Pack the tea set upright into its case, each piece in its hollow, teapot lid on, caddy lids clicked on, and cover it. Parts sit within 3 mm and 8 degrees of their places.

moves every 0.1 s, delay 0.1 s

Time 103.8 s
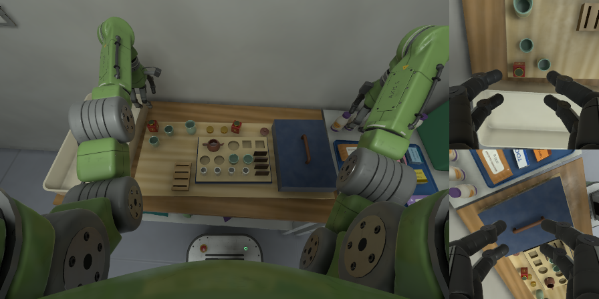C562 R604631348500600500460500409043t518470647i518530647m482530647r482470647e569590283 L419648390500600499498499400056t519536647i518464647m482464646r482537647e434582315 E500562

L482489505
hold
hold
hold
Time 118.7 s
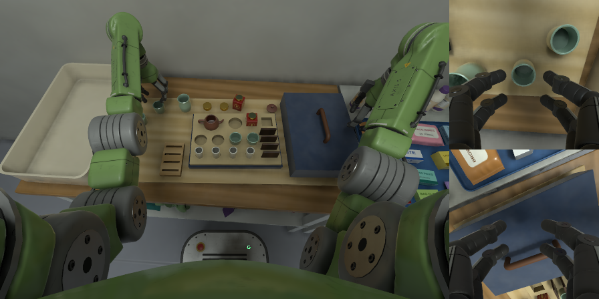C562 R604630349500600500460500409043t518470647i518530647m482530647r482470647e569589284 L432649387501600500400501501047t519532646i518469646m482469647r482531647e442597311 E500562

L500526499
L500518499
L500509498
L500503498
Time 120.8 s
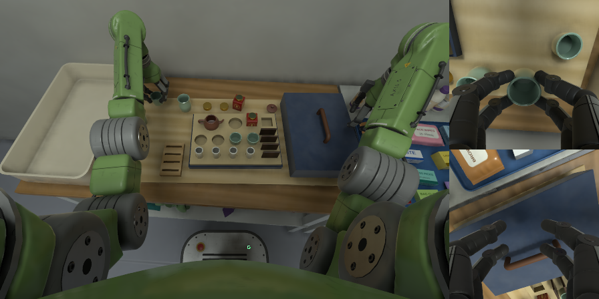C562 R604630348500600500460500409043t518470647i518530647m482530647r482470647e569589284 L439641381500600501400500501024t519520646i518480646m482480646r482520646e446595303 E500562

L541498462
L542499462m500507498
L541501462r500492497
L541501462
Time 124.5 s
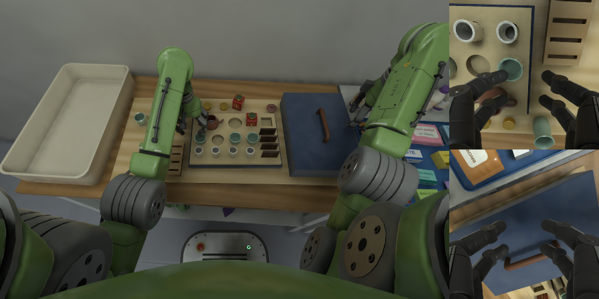C562 R604630349500600500460500409043t518470647i518530647m482530647r482470647e568589284 L466641351501600500400501500043t519529646i518471646m482470646r482529646e454599278 E500562

L445501522
L445502522
L446502522
L446502521
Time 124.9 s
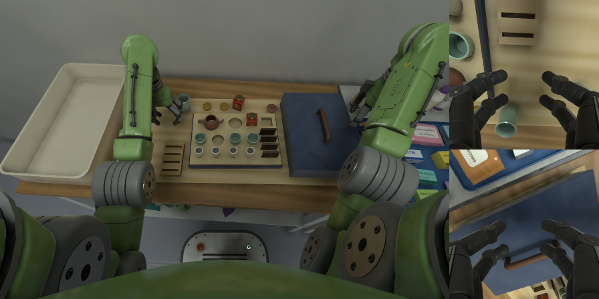C562 R604630349500600500460500409043t518470647i518530647m482530647r482470647e569589284 L444642361501600499400501500044t518530646i518470646m482470646r482530646e447599287 E500562

L445502521
L446502521
L454501518
L464501514
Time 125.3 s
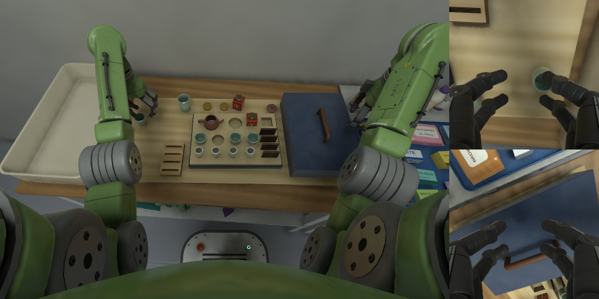C562 R604630349500600500460500409043t518470647i518530647m482530647r482470647e569589284 L422643370501600499400501500044t518530646i518470646m482470646r482530646e438597297 E500562

Re500499501 L480500507e490504510
L493500502
hold
hold
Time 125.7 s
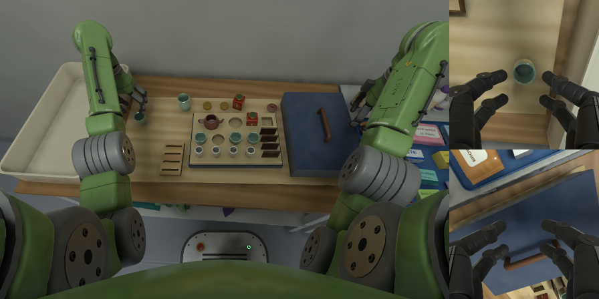C562 R604629349500600500460500409043t518470647i518530647m482530647r482470647e569588284 L417643372501600500400501500044t518530646i518470646m482470646r482530646e436597299 E500562

hold
hold
L500510499
L499520500
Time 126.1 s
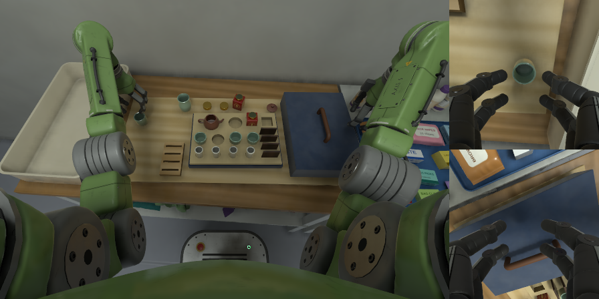C562 R604629349500600500460500409043t518470647i518530647m482530647r482470647e569588284 L417646372501600500400501500044t518530646i518470646m482470646r482530646e436598299 E500562

L499528500
L499528500
L499525498
L499518498
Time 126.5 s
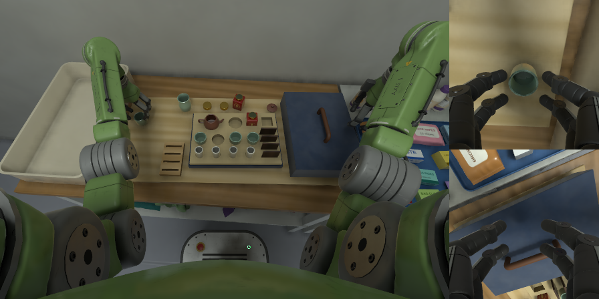C562 R604629349500600500460500409043t518470647i518530647m482530647r482470647e569588284 L417656372501600499400501500044t518530646i518470646m482470646r482530646e436604298 E500562

L500510498
hold
hold
hold
Lt500495500i500505500m500505500r500495500
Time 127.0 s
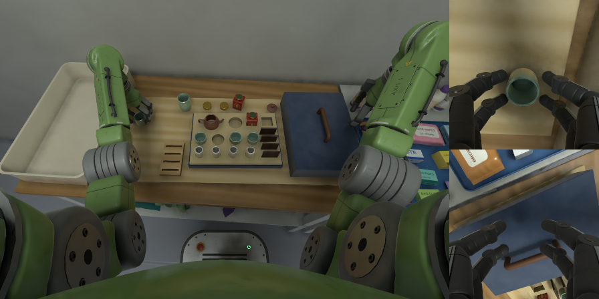C562 R604629349500600500460500409043t518470647i518530647m482530647r482470647e569588284 L417658372500600500400500500044t518530646i518470646m482470646r482530646e436606298 E500562

Lt500489500i500511500m500511500r500489500
Lt500488500i500511500m500512500r500488500
Lt500498499i500504499m500504499r500496499
Lt500495498i500508497m500509497r500492497
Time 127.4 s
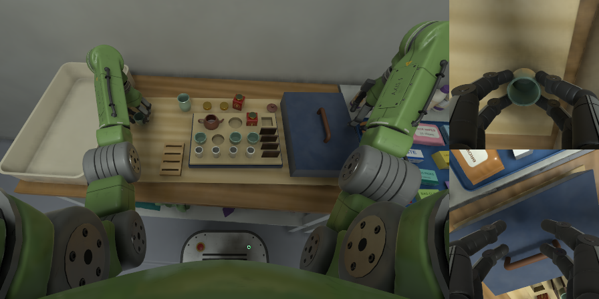C562 R604629349500600500460500409043t518470647i518530647m482530647r482470647e569588284 L417658372500600500400500500027t518522646i518479646m482479646r482521646e436606298 E500562

Li500508497r500492497
L500498499t500494499
L500495499r500492498
L500486500
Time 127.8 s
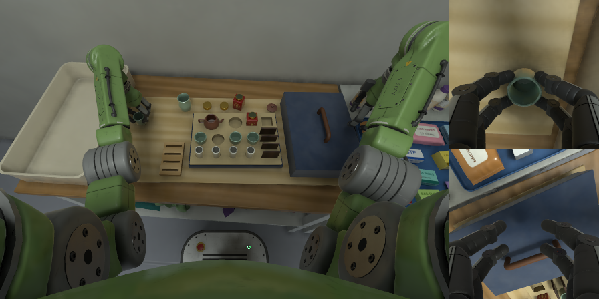C562 R604629349500600500460500409043t518470647i518530647m482530647r482470647e569588284 L417658372500600500400500501024t518520646i518480645m482480646r482520646e436606298 E500562

L500473500
L505463498
L514461494
L527469490
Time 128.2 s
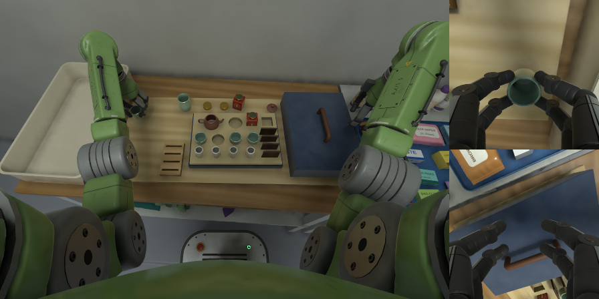C562 R604629349500600500460500409043t518470647i518530647m482530647r482470647e569588284 L419645371500600500400500500024t518520646i518480645m482480646r482520646e437599297 E500562

L540483486
L548494483
L551498482
L551500482
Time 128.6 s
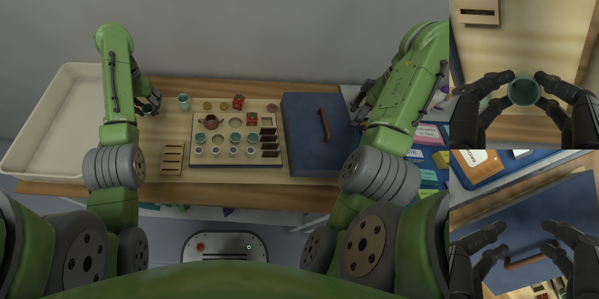C562 R604629349500600500460500409043t518470647i518530647m482530647r482470647e569588284 L437640365500600501400500500024t518520646i518480645m482480646r482520646e445597290 E500562

Re500499501 L551501482e518503485
L552501482e517503485
Re500498501 L551500482e516505488
L551500482e516504489
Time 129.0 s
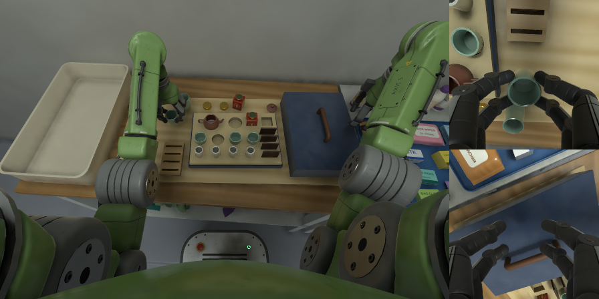C562 R604629349500600500460500409043t518470647i518530647m482530647r482470647e568588284 L459640358500600501400500500024t518520646i518480645m482480646r482520646e453599284 E500562

Re502503503 L551500482e515506492
L551500482e515503492
L551500482e515500493
L547505483e514501494
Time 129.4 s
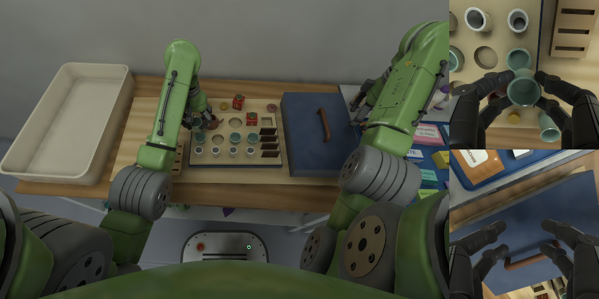C562 R604629349500600500460500409043t518470647i518530647m482530647r482470647e568588284 L483641350500600500400500500024t518520646i518480645m482480646r482520646e459601280 E500562

Re500499501 L541512485e512507496
L529518489
L513520494
L502516498
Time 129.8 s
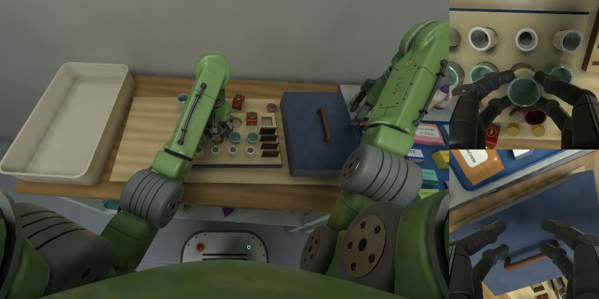C562 R604629349500600500460500409043t518470647i518530647m482530647r482470647e568587284 L493647346500600500400500500024t518520646i518480645m482480646r482520646e463604278 E500562

L498508499
hold
hold
hold
L500502499504500500500
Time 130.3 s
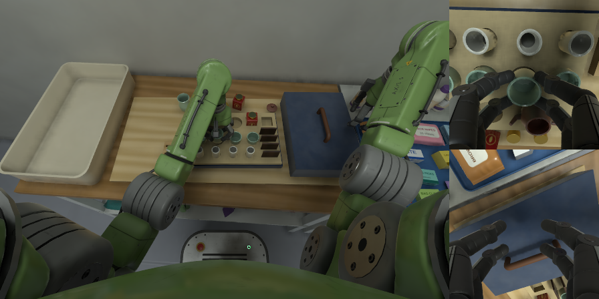C562 R604629349500600500460500409043t518470647i518530647m482530647r482470647e568587284 L492649346500600500400500500024t518520646i518480645m482480646r482520646e462605278 E500562

L500504498506500500500
L500506497505500500500
L500505498502500500500
L499504498
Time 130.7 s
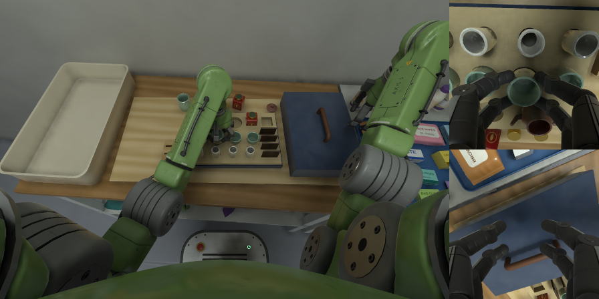C562 R604629349500600500460500409043t518470647i518530647m482530647r482470647e568587284 L493651346500600506400500500024t518520646i518480645m482480646r482520646e462609275 E500562

L499504498498501500500
L499507500495500500500
L499509502494500500500
L499507502496500500500
